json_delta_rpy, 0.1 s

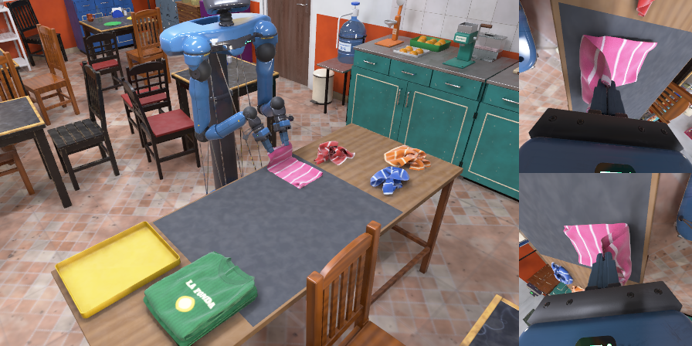R 402 -36 920, 49 18 -85, -87 -1 -50, 2. L 401 75 917, 49 -17 -85, 87 0 50, 6. Base. Camera 1770 -1190 1981, -65 51 -56, 64 77 -3

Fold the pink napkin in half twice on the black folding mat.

{"right": {"position": {"x": 11.8, "y": 0.3, "z": -1.1}, "rotation": {"roll": 0.0, "pitch": 2.7, "yaw": 0.0}, "grip": 0.00}, "left": {"position": {"x": 11.3, "y": 0.2, "z": -0.6}, "rotation": {"roll": 0.0, "pitch": 2.6, "yaw": 0.2}, "grip": 0.00}}
